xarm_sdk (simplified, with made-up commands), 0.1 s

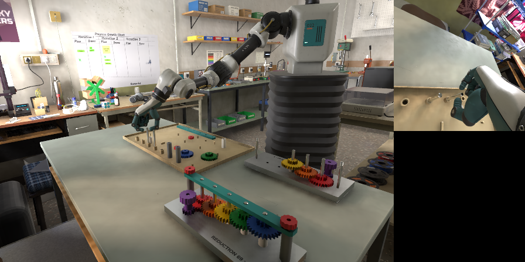R 421 -688 886, 0 0 -100, 33 -94 0, 10, tips 17 29 107, 18 64 108, 6 44 74, -10 40 66, -21 39 59. Base. Camera 1265 -348 1160, -94 -16 -30, -16 99 -3
arm.set_servo_cartesian([421.1, -687.5, 885.7, -179.8, 0.1, 19.3])
arm.set_gripper_position(86)
arm.move_thumb(17.3, 29.3, 106.7)
arm.move_index(17.7, 64.4, 107.7)
arm.move_middle(6.3, 43.7, 73.9)
arm.move_ring(-10.0, 40.0, 66.1)
arm.move_little(-21.1, 38.9, 59.4)
base.move(0.0, 0.0, 0.0)

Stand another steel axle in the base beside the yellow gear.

arm.set_servo_cartesian([421.0, -688.3, 883.4, -179.9, 0.1, 19.2])
arm.set_gripper_position(85)
arm.move_thumb(17.3, 29.2, 106.7)
arm.move_index(17.5, 63.9, 108.0)
arm.move_middle(6.3, 43.8, 73.4)
arm.move_ring(-10.1, 40.0, 66.1)
arm.move_little(-21.5, 38.7, 58.8)
base.move(-0.1, -0.1, 0.0)
